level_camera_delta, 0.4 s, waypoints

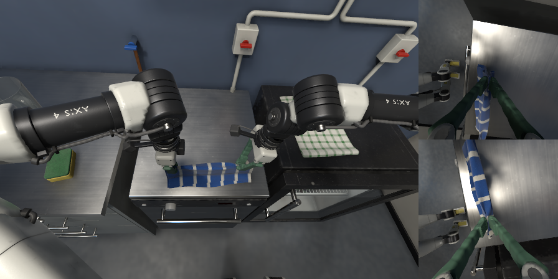R 149 566 273, -22 97 -1, -1 1 100, 3. L -80 568 257, 0 100 0, -1 0 100, 3. Camera 1498, 6 84 55, 100 -7 0

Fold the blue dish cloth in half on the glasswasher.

R499479499497509500501 L500480517500508501497
